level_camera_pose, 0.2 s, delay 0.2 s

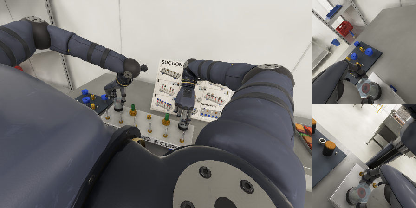R 158 383 472, 0 100 -1, -23 -1 -97, 39, tips 15 17 125, 24 71 126, 6 71 126, -10 41 66, -21 39 59. L -153 383 580, 0 100 0, 81 0 -59, 38, tips 16 -20 124, 24 -73 125, 7 -73 126, -10 -40 66, -22 -39 59. Base. Camera 489, 5 55 83, 100 -8 0
R540596368500600499477499403039t500500500i500500500m500500500r500500500l500500500 L462596395500600500581500441038t500500500i500500500m500500500r500500500l500500500 B500500500

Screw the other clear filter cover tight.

R540596368500600500470500405021t501516497i499493498m500490497r500500496l501500497 L462596395500600500576500435021t501480495i499512498m499511497r500500495l501499496
